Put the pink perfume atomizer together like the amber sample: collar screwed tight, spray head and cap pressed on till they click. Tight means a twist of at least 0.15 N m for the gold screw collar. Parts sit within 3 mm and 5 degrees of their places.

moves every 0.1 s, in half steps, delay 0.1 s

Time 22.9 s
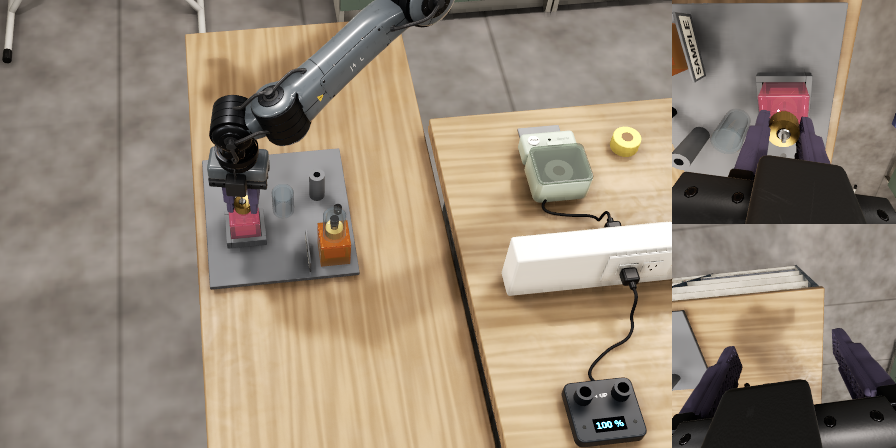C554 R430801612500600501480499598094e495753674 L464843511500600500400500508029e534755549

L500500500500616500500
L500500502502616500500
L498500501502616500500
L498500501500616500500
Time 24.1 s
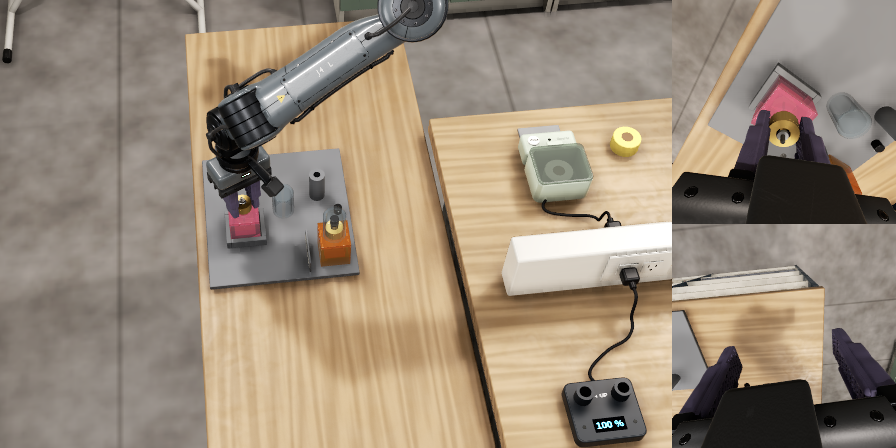C554 R430801611500600501480499598094e495753674 L464843508501600500590500543029e529738521

L500500502500616500500
L500500502500616500500
L500500502500616500500
L500500502500616500500
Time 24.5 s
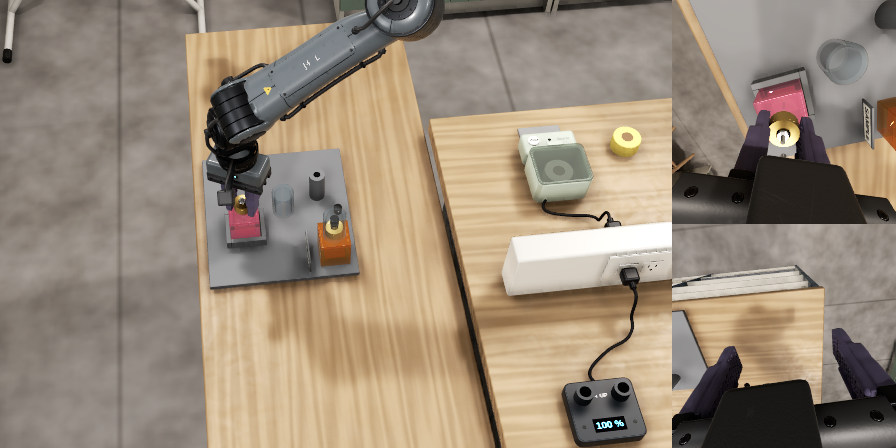C554 R430801611500600501480499598094e495753674 L463843508500600499590499456029e525733517

L500500500500616500500
L500500500500616500500
L500500502500616500500
L500500502500614500500
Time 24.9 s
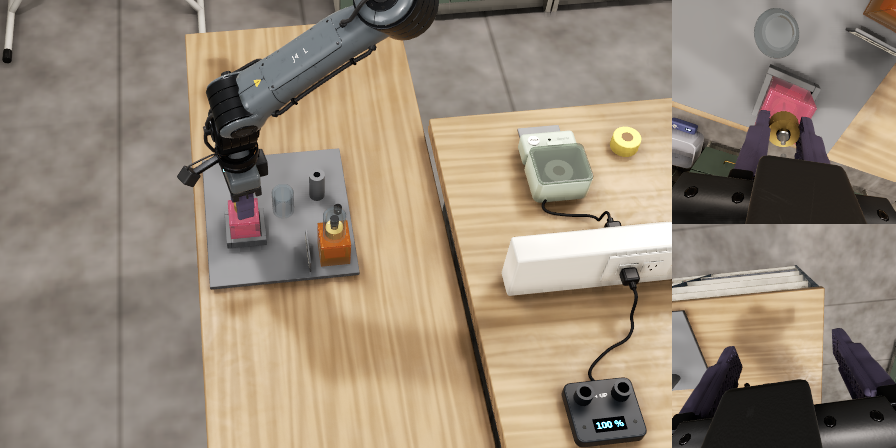C554 R430801612500600501480499598094e495753674 L462843509500600499522499402029e522728513

L500500502500600500500
L500500500500580500514
L500500500500544500510
L500500500500514500500
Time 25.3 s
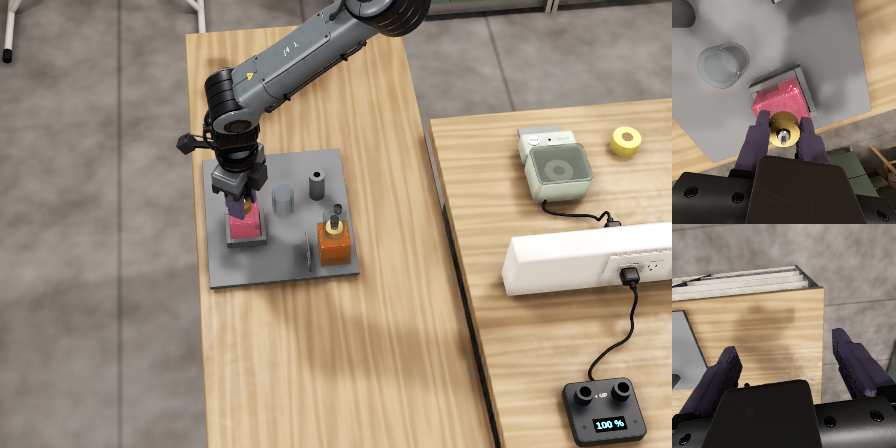C554 R430801612500600501480499598094e495753674 L462843510500600499449499414029e519724512

hold
hold
hold
hold
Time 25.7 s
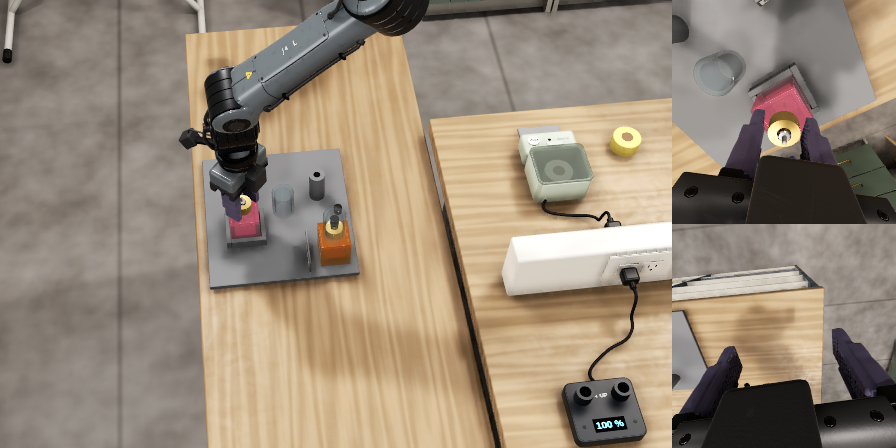C554 R430801612500600501480499598094e495753674 L462843510500600499443499418039e518724512

hold
L498500500500450500500
L498500500500400500500e518522511
L502500500500384500500
L502500500500384500500
